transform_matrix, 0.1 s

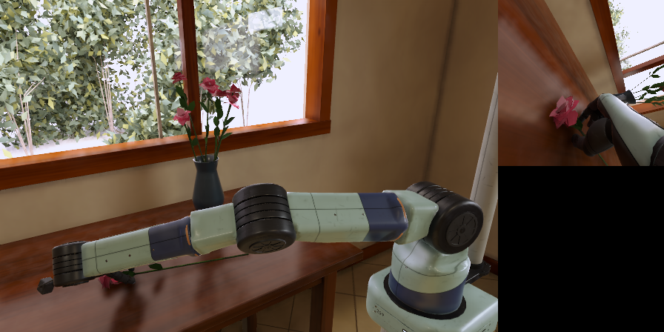R 568 -450 19, -49 -13 -86, -22 -94 26, 12, tips 13 28 124, 15 66 125, 7 44 75, -10 40 66, -21 39 60. Camera 659 325 550, -48 -82 -32, -86 51 -2
matrix: 0.846 -0.217 -0.488 0.568 -0.314 -0.941 -0.126 -0.450 -0.432 0.260 -0.864 0.019; gripper: 0.012; thumb: 0.013 0.028 0.124; index: 0.015 0.066 0.125; middle: 0.007 0.044 0.075; ring: -0.010 0.040 0.066; little: -0.021 0.039 0.060

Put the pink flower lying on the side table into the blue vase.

matrix: 0.845 -0.218 -0.489 0.567 -0.315 -0.941 -0.125 -0.449 -0.433 0.259 -0.863 0.021; thumb: 0.015 0.027 0.124; little: -0.021 0.039 0.059
